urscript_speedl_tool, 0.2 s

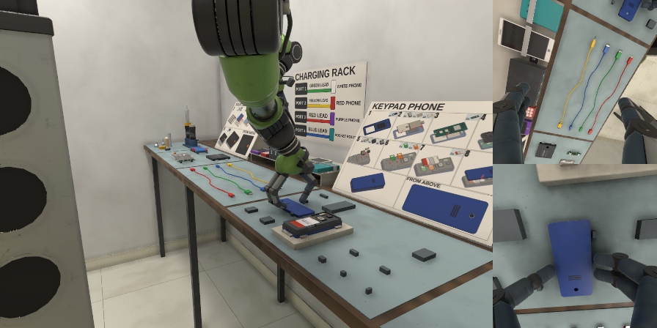R 111 270 733, 0 100 0, -89 0 -45, 49, tips 0 -34 131, 12 32 131, -12 32 132. L 83 62 1046, -7 100 -7, -73 -10 -67, 126, tips 0 75 145, 12 -74 147, -12 -74 147. Base. Camera 280, 0 21 98, 100 2 0

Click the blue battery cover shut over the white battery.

speedl(in_tool([0.000, 0.001, 0.012, 0.00, 0.00, 0.00]), a=5) # right
rq_move(156) # right
set_thumb([0.000, 0.000, 0.000]) # right
set_index([0.000, 0.000, 0.000]) # right
set_middle([0.000, 0.000, 0.000]) # right
speedl(in_tool([0.000, 0.000, 0.000, 0.00, 0.00, 0.00]), a=5) # left
rq_move(0) # left
set_thumb([0.000, 0.000, 0.000]) # left
set_index([0.000, 0.000, 0.000]) # left
set_middle([0.000, 0.000, 0.000]) # left
set_base([0.000, 0.000, 0.00])
